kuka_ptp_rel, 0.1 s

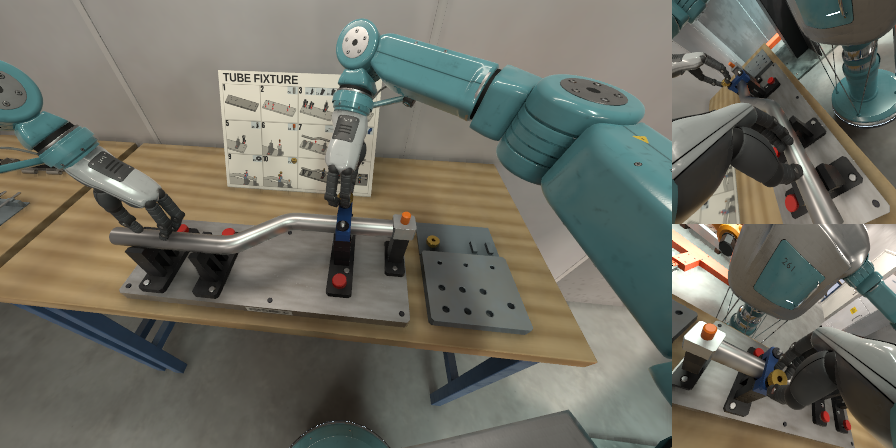R joints 101 16 -87 58 126 -104 -100, 496 -90 1027, 0 0 -100, -85 52 0, 19, tips 15 29 124, 22 64 125, 4 63 124. L joints 104 52 -92 90 118 -81 -65, 487 250 1009, 4 17 -99, 19 97 17, 30, tips 15 -24 125, 24 -69 126, 6 -69 125. Torso joints 285. Base. Camera 154 -13 1338, 66 -11 -75, -17 -99 0

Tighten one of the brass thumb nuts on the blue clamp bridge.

R: PTP_REL {A1 0.03, A2 4.61, A3 -0.14, A4 6.67, A5 -0.61, A6 7.94, A7 10.75}
R: GRIP(4.9)
R: SET_thumb({thumb_x -0.4, thumb_y -3.1, thumb_z 1.5})
R: SET_index({index_x 0.5, index_y 2.1, index_z 1.1})
R: SET_middle({middle_x 0.1, middle_y 1.9, middle_z 0.8})
L: GRIP(32.4)
